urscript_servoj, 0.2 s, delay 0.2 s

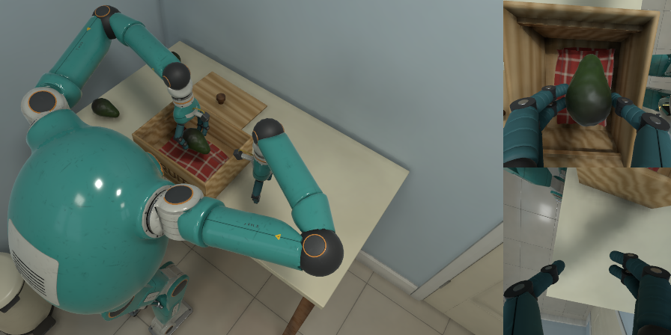R joints 99 107 -60 141 113 -88 40, 313 -295 192, 1 0 -100, 94 33 1, 65, tips 0 -42 145, 12 41 146, -12 41 146. L joints 116 47 -74 123 -81 78 -78, 347 -15 159, 1 -17 -99, -100 0 -1, 57, tips 0 41 145, 12 -33 146, -12 -34 147. Torso joints 422. Base. Camera -207 -582 1135, 48 30 -82, 60 -80 6
servoj([1.7326, 1.8641, -1.0390, 2.4546, 1.9727, -1.5395, 0.7051]) # right
rq_move(123) # right
set_thumb([0.000, -0.042, 0.145]) # right
set_index([0.012, 0.041, 0.146]) # right
set_middle([-0.012, 0.041, 0.146]) # right
servoj([2.0265, 0.8179, -1.2844, 2.1483, -1.4114, 1.3591, -1.3569]) # left
rq_move(140) # left
set_thumb([0.000, 0.041, 0.145]) # left
set_index([0.012, -0.033, 0.146]) # left
set_middle([-0.012, -0.034, 0.147]) # left
set_torso([0.422])
set_base([0.000, 0.000, 0.0000])

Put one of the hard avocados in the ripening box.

servoj([1.7314, 1.8645, -1.0398, 2.4551, 1.9726, -1.5379, 0.7050]) # right
rq_move(122) # right
servoj([1.9588, 0.6945, -1.3599, 2.0938, -1.5439, 1.3055, -1.3178]) # left
rq_move(170) # left
set_thumb([0.000, 0.026, 0.143]) # left
set_index([0.012, -0.020, 0.144]) # left
set_middle([-0.012, -0.022, 0.144]) # left
